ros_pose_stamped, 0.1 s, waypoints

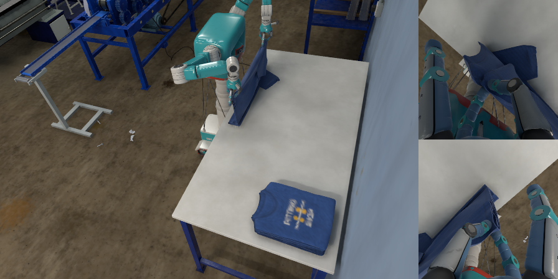R 263 -478 237, 0 0 -100, -100 3 0, 1, tips 0 -2 123, 76 0 122, 0 12 123, -75 0 122. L 283 144 237, -1 1 -100, 100 -2 -1, 1, tips 0 8 121, 85 0 118, 0 -7 120, -75 0 122. Base. Camera 766 -1801 1425, -32 60 -74, 92 37 -11
right_pose: {position: {x: 0.2627, y: -0.4778, z: 0.2369}, orientation: {x: 0.695, y: -0.719, z: -0.003, w: 0.000}}
right_gripper: {position: 0.0006}
right_thumb: {thumb_x: 0.0000, thumb_y: -0.0024, thumb_z: 0.1234}
right_index: {index_x: 0.0756, index_y: 0.0000, index_z: 0.1217}
right_middle: {middle_x: 0.0000, middle_y: 0.0116, middle_z: 0.1232}
right_ring: {ring_x: -0.0754, ring_y: 0.0000, ring_z: 0.1219}
left_pose: {position: {x: 0.2834, y: 0.1439, z: 0.2374}, orientation: {x: -0.713, y: -0.701, z: 0.002, w: 0.007}}
left_gripper: {position: 0.0012}
left_thumb: {thumb_x: 0.0000, thumb_y: 0.0078, thumb_z: 0.1210}
left_index: {index_x: 0.0846, index_y: 0.0000, index_z: 0.1178}
left_middle: {middle_x: 0.0000, middle_y: -0.0068, middle_z: 0.1203}
left_ring: {ring_x: -0.0751, ring_y: 0.0000, ring_z: 0.1222}
base: {forward: 0.0000, left: 0.0000, turn_left: 0.000}

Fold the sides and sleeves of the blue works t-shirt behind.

right_pose: {position: {x: 0.2633, y: -0.4781, z: 0.2368}, orientation: {x: 0.696, y: -0.718, z: 0.001, w: -0.003}}
right_gripper: {position: 0.0008}
right_thumb: {thumb_x: 0.0000, thumb_y: 0.0142, thumb_z: 0.1124}
right_index: {index_x: 0.0767, index_y: 0.0000, index_z: 0.1215}
right_middle: {middle_x: 0.0000, middle_y: -0.0120, middle_z: 0.1083}
right_ring: {ring_x: -0.0755, ring_y: 0.0000, ring_z: 0.1217}
left_pose: {position: {x: 0.2843, y: 0.1438, z: 0.2381}, orientation: {x: -0.716, y: -0.699, z: 0.001, w: 0.002}}
left_gripper: {position: 0.0000}
left_thumb: {thumb_x: 0.0000, thumb_y: -0.0030, thumb_z: 0.1145}
left_index: {index_x: 0.0854, index_y: 0.0000, index_z: 0.1169}
left_middle: {middle_x: 0.0000, middle_y: 0.0091, middle_z: 0.1099}
left_ring: {ring_x: -0.0755, ring_y: 0.0000, ring_z: 0.1219}
